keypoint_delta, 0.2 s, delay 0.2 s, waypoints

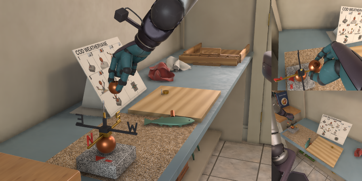R -62 228 839, -32 93 -18, -49 0 87, 19, tips 16 24 124, 16 69 125, 6 46 63, -10 42 56, -22 41 51. Base. Camera 1257, -1 28 96, 100 3 0

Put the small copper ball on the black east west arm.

R494500498493501512508501487t502517496i502485496m500499501r500500500l500500500 B500500500
